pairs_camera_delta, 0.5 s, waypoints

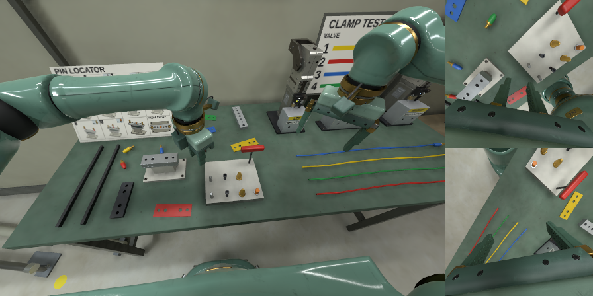R 270 -30 398, 0 64 77, -83 -43 35, 110. L -73 25 433, 0 64 77, 65 59 -48, 33. Base. Camera 501, 0 -64 -77

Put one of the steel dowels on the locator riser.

R: position x=+0 y=+0 z=+0 rotation rx=+0.0 ry=-0.1 rz=-0.1 | L: position x=+28 y=+49 z=+40 rotation rx=-0.1 ry=+7.8 rz=+9.0 | base forward=+0 left=+0 turn_left=+0.0
